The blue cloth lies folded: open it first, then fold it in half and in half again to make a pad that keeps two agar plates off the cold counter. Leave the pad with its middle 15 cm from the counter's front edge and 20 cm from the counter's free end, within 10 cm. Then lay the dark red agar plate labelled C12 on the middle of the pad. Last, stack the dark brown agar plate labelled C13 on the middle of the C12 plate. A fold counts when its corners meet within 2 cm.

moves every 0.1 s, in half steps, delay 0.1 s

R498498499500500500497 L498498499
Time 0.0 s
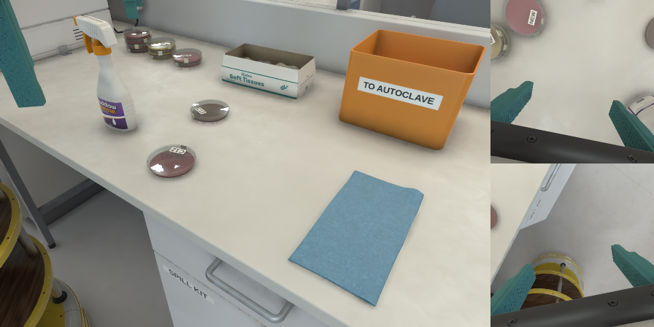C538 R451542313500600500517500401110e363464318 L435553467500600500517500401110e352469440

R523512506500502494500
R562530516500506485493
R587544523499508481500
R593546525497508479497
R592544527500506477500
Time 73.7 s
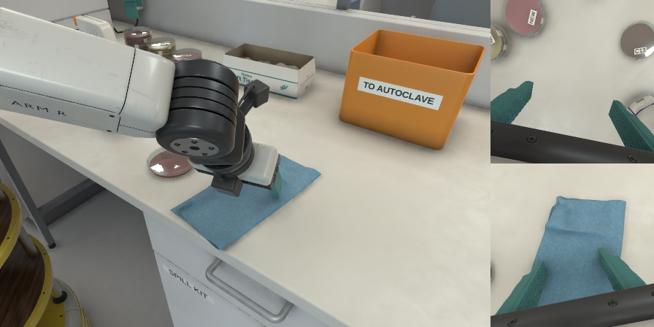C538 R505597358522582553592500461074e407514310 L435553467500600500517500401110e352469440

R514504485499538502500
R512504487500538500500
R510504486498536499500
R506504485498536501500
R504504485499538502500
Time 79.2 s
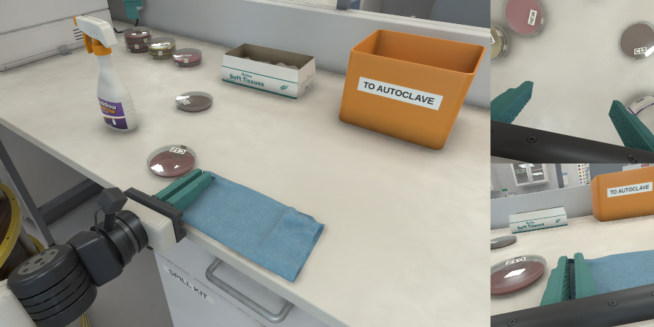C538 R484596364557506582582492444006e369596263 L435553467500600500517500401110e352469440

hold
hold
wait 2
R502490501506500510500
R505480497511502520500
R505470495518502525500
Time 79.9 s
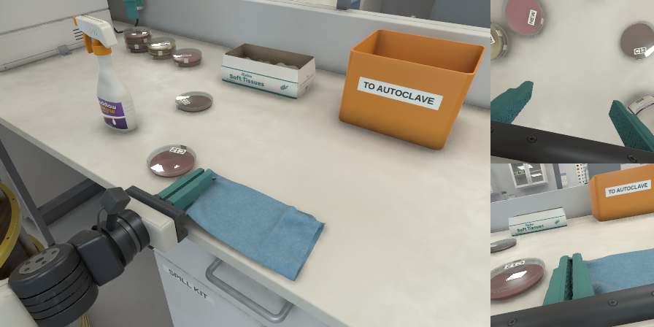C538 R485595364557506582582497443005e370595263 L435553467500600500517500401110e352469440

R505466495521502528500
R507468496518502525500
R505476497513502520500
R501486498509500513500
hold
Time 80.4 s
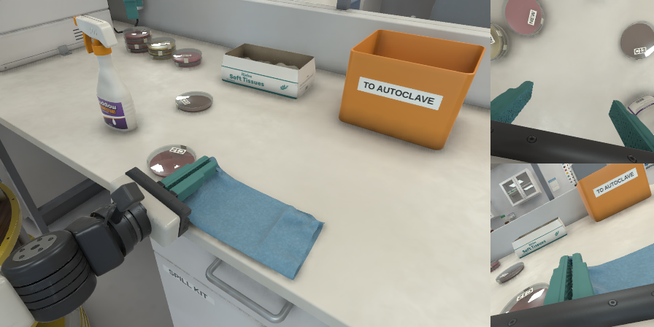C538 R487588363557506582579524443005e373585260 L435553467500600500517500401110e352469440

hold
hold
R510480492510502517500
R525462484521504537500
R537452477530506551500
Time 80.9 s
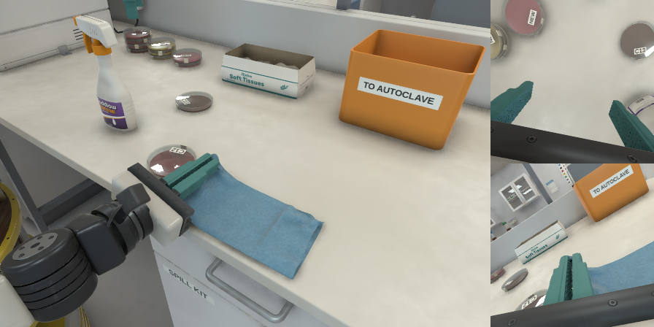C538 R489585361557507582575536445005e374583260 L435553467500600500517500401110e352469440

R545452471535506557500
R551458464538506560500
R556468459538508560500
R561482456538508558500
R562496454538508558500
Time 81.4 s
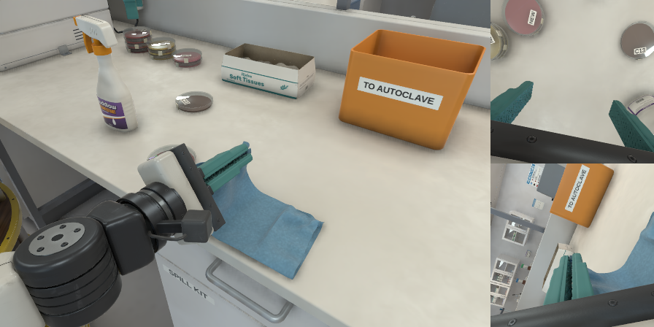C538 R503575352557511582538584462004e382565261 L435553467500600500517500401110e352469440

R562508452538510560500
R562516454538510560500
R561532456537508557500e551504559
R559548458534508552500
R549550465521506537500
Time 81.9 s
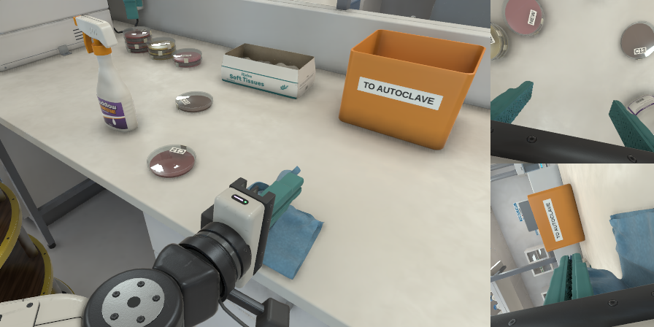C538 R519579340556513582489599492004e393561271 L435553467500600500517500401110e352469440

R534542474510504517500
R516524486502504507500
hold
R498498499
hold
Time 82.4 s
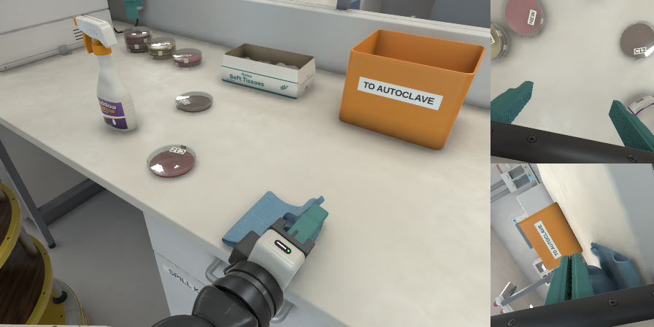C538 R527588334557514581471596504004e401564283 L435553467500600500517500401110e352469440

hold
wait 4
R495496503
hold
hold
hold
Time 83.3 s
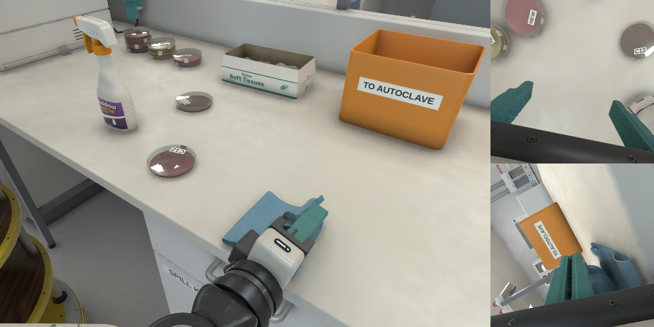C538 R527588334557514581471596503004e401564282 L435553467500600500517500401110e352469440

R498498501
hold
hold
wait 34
R498496499491496485500
R501496498482494473500
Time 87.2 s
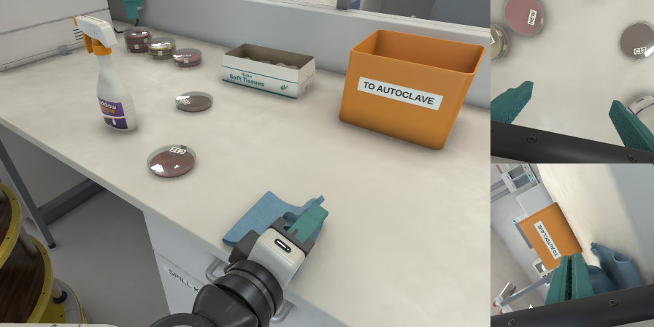C538 R527588334557514581471596503004e401564283 L435553467500600500517500401110e352469440

R500496500480494468500
R500494500481494470540
R500496500488498482540
R498496501495500495540
R496496501498500499540
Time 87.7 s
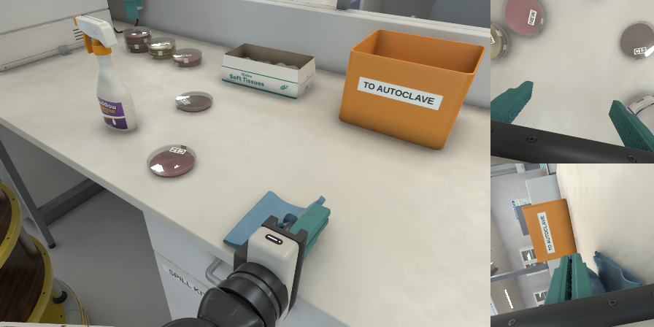C538 R528588334556513582495599487004e402565285 L435553467500600500517500401110e352469440

R496496499500500500536
hold
hold
hold
hold
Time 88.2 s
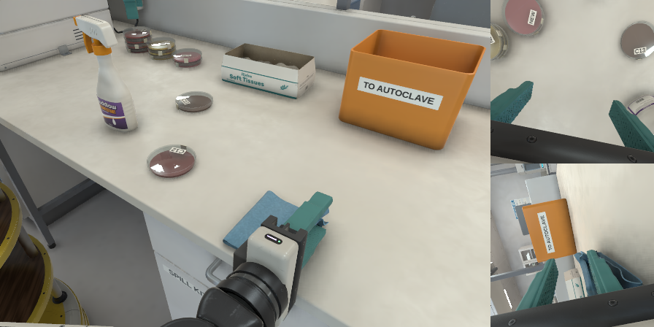C538 R528588334556514582495599487044e402565285 L435553467500600500517500401110e352469440

hold
R495498503499500498500
R495498505493498488500
R493498504487496478500
R488498505481496470500
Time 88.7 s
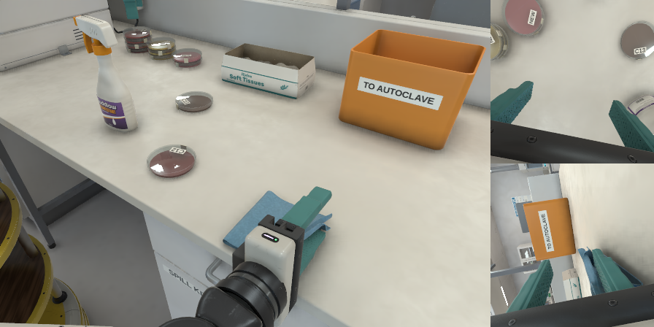C538 R528587334556513582501599483058e402565285 L435553467500600500517500401110e352469440

R486498507477496463500
R485498509475494460500
R486500507475494460500
R486500507477494461500
R486502505477496461500
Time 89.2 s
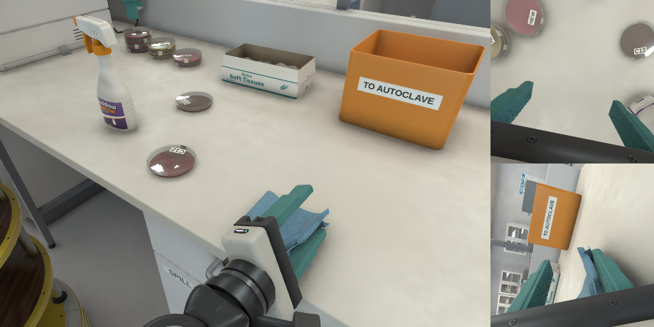C538 R525588336557511582536586464058e399568281 L435553467500600500517500401110e352469440

R488502505482496468500
R491500504486496476500
R493500502491498485500
R496498501
hold
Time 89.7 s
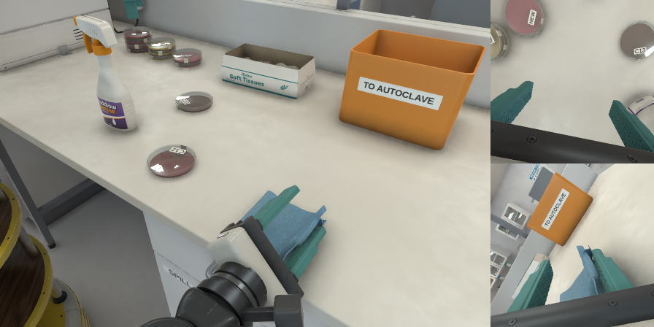C538 R523589336557509582555570454058e397572279 L435553467500600500517500401110e352469440

hold
R496502501493498488500
R491504502484498475503
R489508503478496465500
R487508503474496458500e495532505
R488512505472496455500e492534506
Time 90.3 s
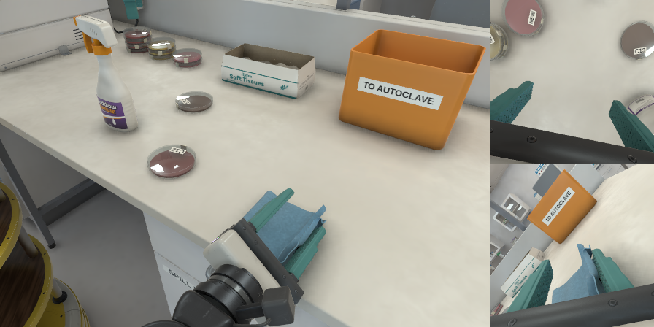C538 R522590336556508582566555449061e396574278 L435553467500600500517500401110e352469440

R489514503472496455500
R489514503476496458500
R489514501479498461500
R492514500484500473500
R496510501491500485500
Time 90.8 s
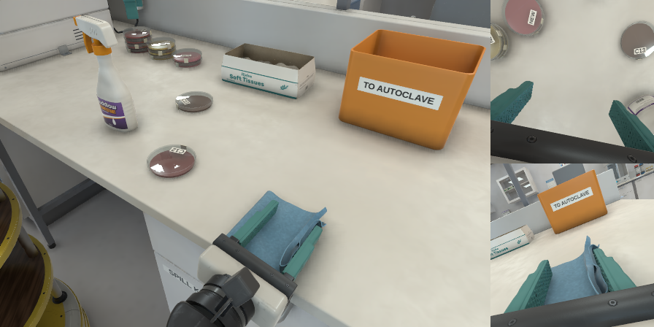C538 R520594337557505582581512443061e393582279 L435553467500600500517500401110e352469440

R496506501496498493500
R498504501
R498504501499500502500
hold
hold
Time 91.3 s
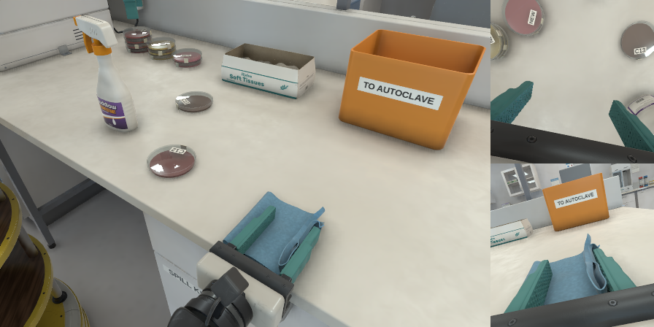C538 R519595337557504582582502443061e393584279 L435553467500600500517500401110e352469440

R495502503499500502505
R495502503499500502509
R493502504
R493502504501500502513
R493502502
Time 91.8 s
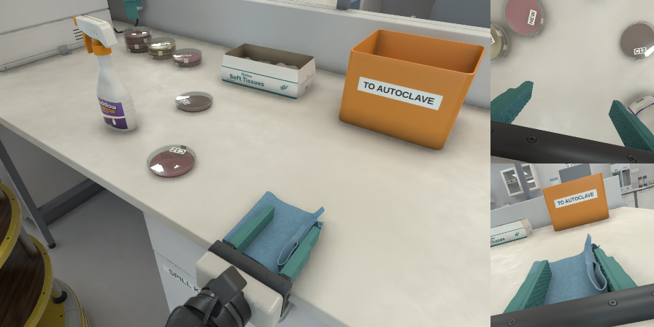C538 R519595337557505582582502443070e392584279 L435553467500600500517500401110e352469440

R493504502499500502504
R493504504
R495502505499500502504
R493502504
hold
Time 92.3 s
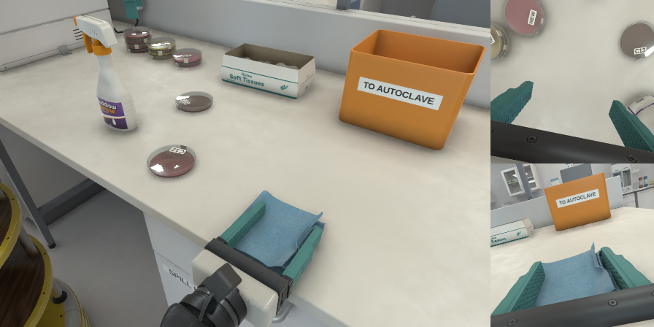C538 R518595338557504582582502443082e391585278 L435553467500600500517500401110e352469440

R495502503
hold
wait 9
R502484494498500501500
R507466489491500502497
R503448488484504514500
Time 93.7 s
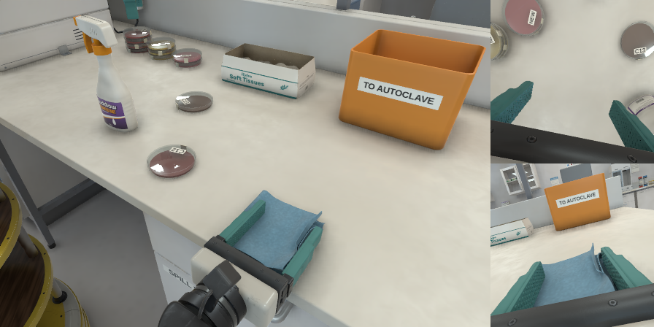C538 R518595338557505582582501443082e391584277 L435553467500600500517500401110e352469440

R496446493476512527494
R490462497477522533500
R491484502478528538495
R491496504480532538500
R489498501480536536496
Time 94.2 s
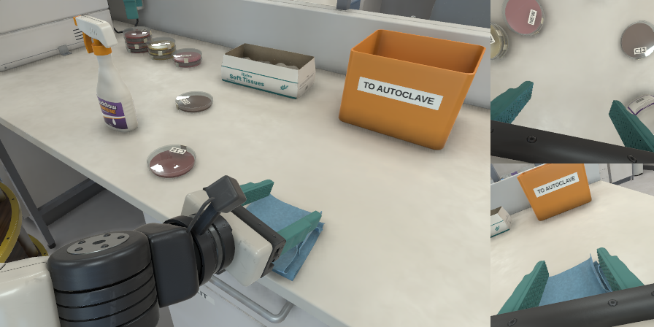C538 R518585336564538567569510429071e389554266 L435553467500600500517500401110e352469440

R489502501482538537500
R489502501483540535496
R488500499481542532500
R486498496480544530495
R487496494480546528500
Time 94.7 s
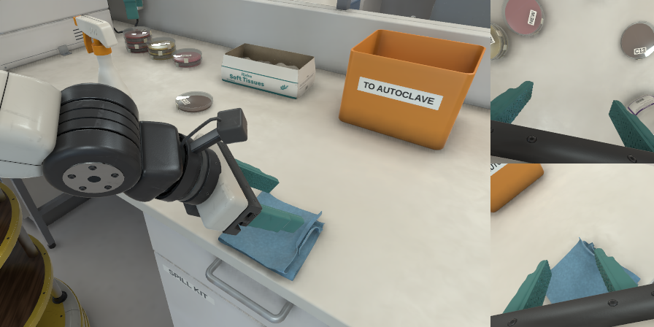C538 R515586336566567534535513407058e392507286 L435553467500600500517500401110e352469440

R489494495481546524497
R488494497482542522500
R488496499483538518500
R492498500489524511500
hold
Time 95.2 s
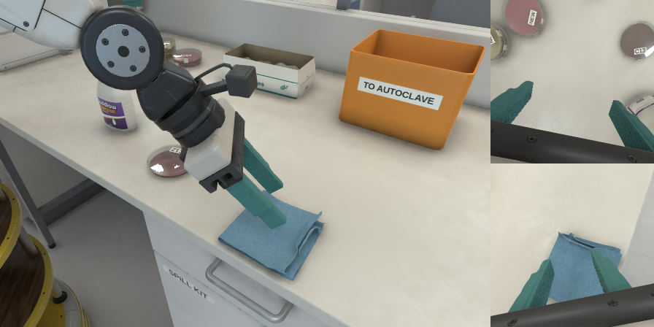C538 R513585335559581501498503400055e394489324 L435553467500600500517500401110e352469440

hold
hold
R496502501498500499500
hold
R503500497501510502503
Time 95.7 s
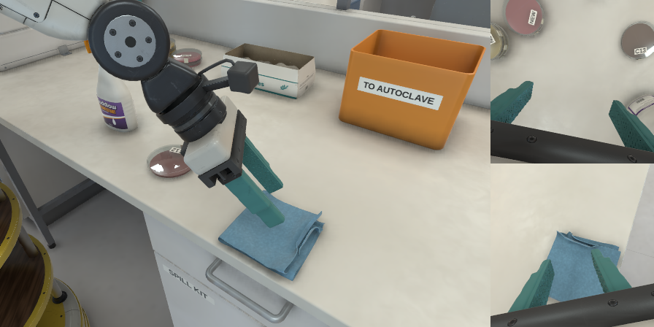C538 R512585335558582497494500400055e395489328 L435553467500600500517500401110e352469440

R513502489502526507500e525530523
R521504483502540509507
R527504478502548509500
R527502478500552506511
R525502476499552504500
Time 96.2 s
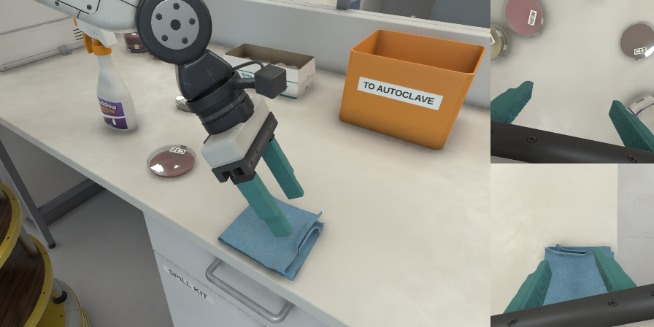C538 R518586331548586481463501407066e400496335 L435553467500600500517500401110e352469440

R525506478497550503504
R524512479496548501500
R516522486496536499500
R504528493
R497524495499504498500
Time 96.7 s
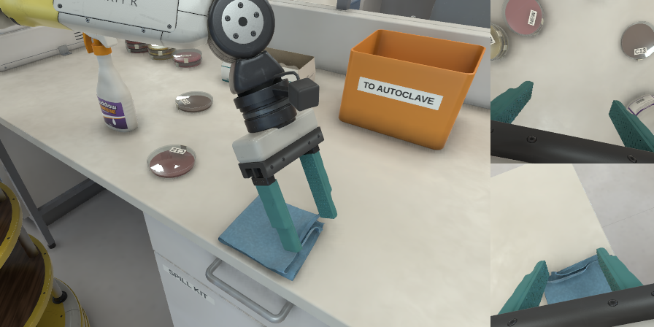C538 R524590326535586463429498429070e412521345 L435553467500600500517500401110e352469440

R496510499
R496502499500500500500
R496498499
hold
hold
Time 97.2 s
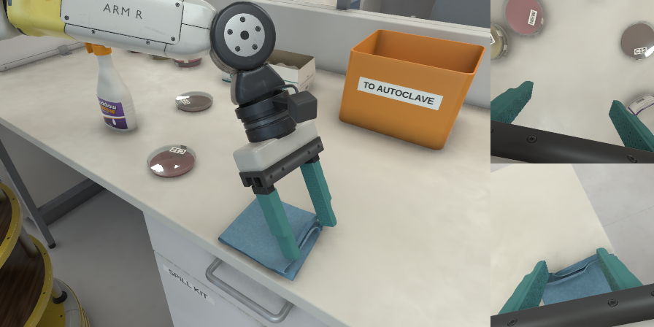C538 R524593326535586462429498430070e412524345 L435553467500600500517500401110e352469440

R497506497
R495514495
R495516497
R494512498
R496512499
R496510499
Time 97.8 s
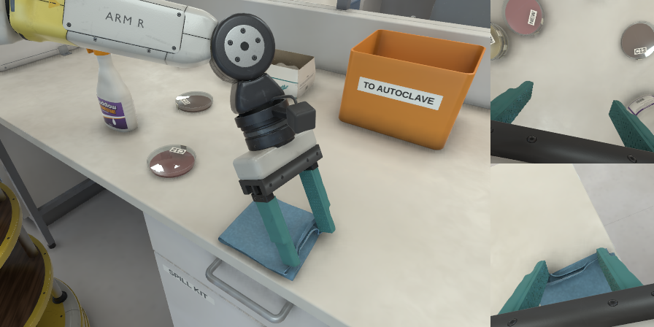C538 R524595326535586462429498430070e412524345 L435553467500600500517500401110e352469440

R496506499
hold
hold
R496504499500500500504
R498504501500500500508
R499504502
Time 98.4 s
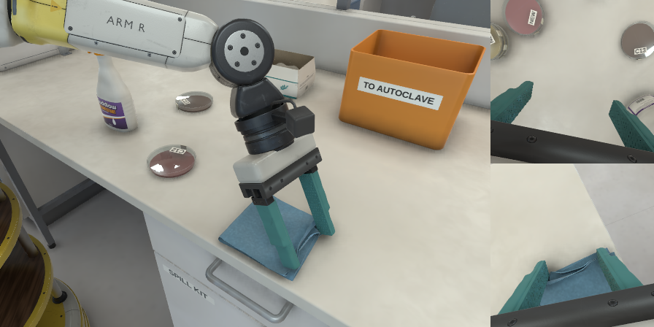C538 R524597326535585462429498430070e412525345 L435553467500600500517500401110e352469440

R499504502500500500512
R499504502
R499504504502500501505
hold
R498504501
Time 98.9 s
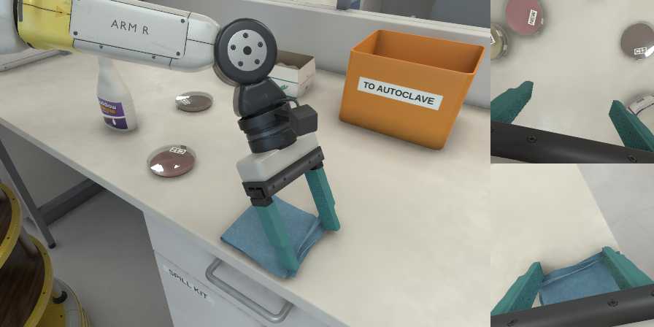C538 R525597327536585462429498430085e413528345 L435553467500600500517500401110e352469440

hold
R496504501500500500500
hold
hold
R496494499
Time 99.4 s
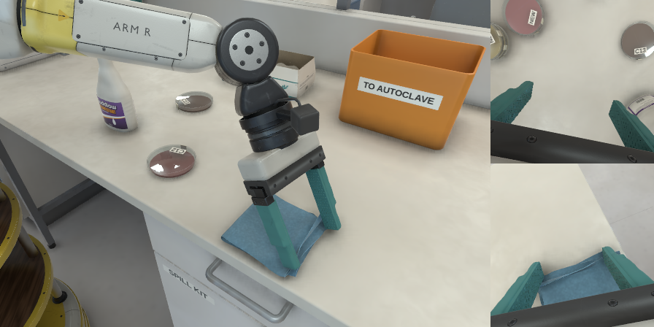C538 R525597327535585462429498430086e413529346 L435553467500600500517500401110e352469440

R494482500500498500494
R489462503500494500500
R481446507501486498490
R470460513501476498479
R458480520501466498500
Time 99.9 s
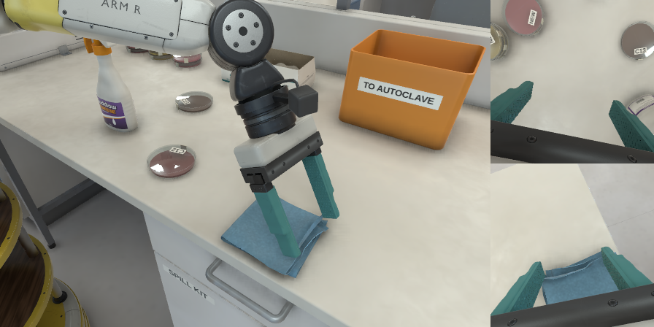C538 R524590328538585464433498426076e411519346 L435553467500600500517500401110e352469440

R457492522501464496490
R461494521499468496500
R470498513499478498500
R484498506500490500500
hold
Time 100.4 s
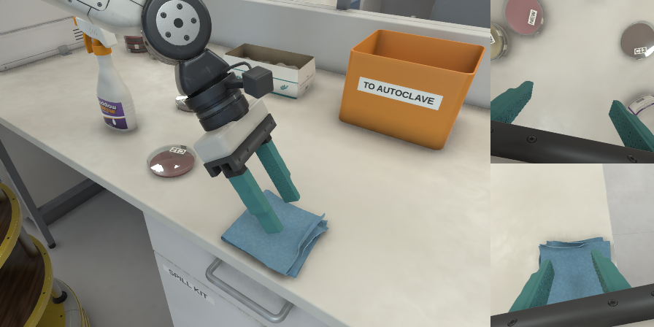C538 R515587333549584476456499410055e399496344 L435553467500600500517500401110e352469440

hold
R499500498500500500500
hold
R496498499
hold
